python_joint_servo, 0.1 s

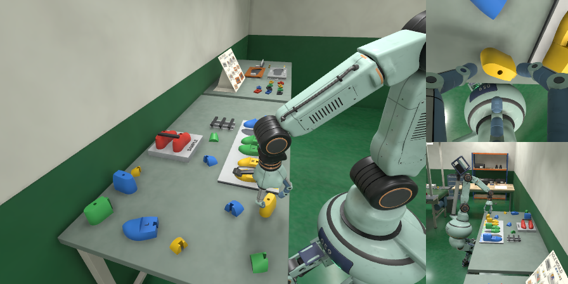R joints 17 -9 129 -8 56 132, 248 -122 89, -18 -13 -97, -78 -58 22, 62, tips 0 -39 147, 34 20 147, -34 19 147. Torso joints 120. Base. Camera 560 292 598, -25 -81 -54, -95 31 -1
arm.servo_j([0.301, -0.150, 2.253, -0.143, 0.977, 2.297])
arm.gripper.move(0.062)
arm.move_thumb(0.000, -0.039, 0.147)
arm.move_index(0.034, 0.020, 0.147)
arm.move_middle(-0.034, 0.019, 0.147)
torso.move(0.120)
base.move(0.000, 0.000, 0.000)

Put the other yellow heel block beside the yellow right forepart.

arm.servo_j([0.301, -0.145, 2.257, -0.143, 0.967, 2.296])
arm.move_thumb(0.000, -0.040, 0.147)
